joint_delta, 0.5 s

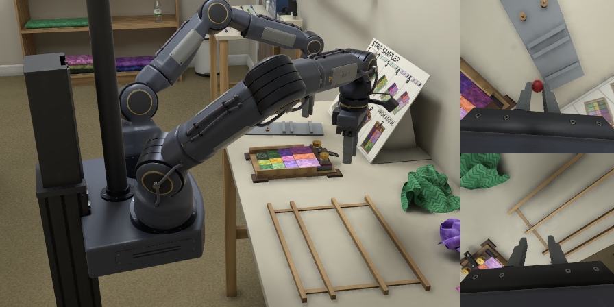R joints 27 38 52 84 -48 83 -106, 510 -214 1016, 0 0 -100, -66 -75 0, 37. L joints 3 49 4 60 -24 71 -47, 613 257 937, 0 0 -100, 80 59 0, 19. Torso joints 507. Base. Camera -131 -1337 1629, 26 86 -43, 96 -30 -1

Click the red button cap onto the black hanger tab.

L362515501579499462667492 B500500500
